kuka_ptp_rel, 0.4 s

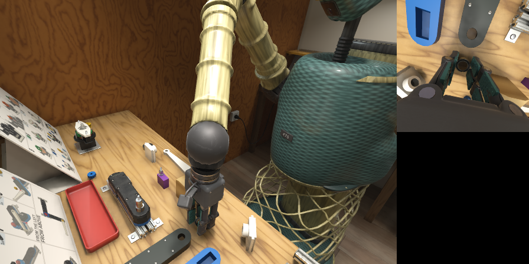R joints 137 -7 43 98 -33 -49 45, 650 189 32, 1 0 -100, 27 -96 0, 29. Torso joints 455. Base. Camera 814 501 485, -37 -79 -49, -92 40 4

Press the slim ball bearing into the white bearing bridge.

PTP_REL {A1 6.96, A2 3.93, A3 -0.31, A4 4.08, A5 -4.71, A6 4.94, A7 0.68}
GRIP(0.0)
